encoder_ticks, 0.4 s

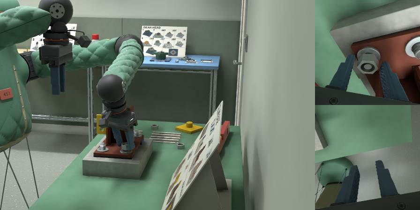R joints 125 71 -99 103 -73 111 26, 659 -520 336, 0 0 -100, 14 -99 0, 28. L joints 104 -3 -100 80 -84 97 -32, 749 -251 102, 12 29 -95, -93 38 0, 43. Torso joints 554. Camera 1267 -1611 602, -28 93 -24, 96 29 2
3473,2856,925,3218,1214,3313,2342,28,3230,2015,910,2953,1090,3154,1684,43,554

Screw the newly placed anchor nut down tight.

3474,2856,925,3219,1214,3313,2342,28,3223,2005,913,2912,1140,3183,1870,43,554
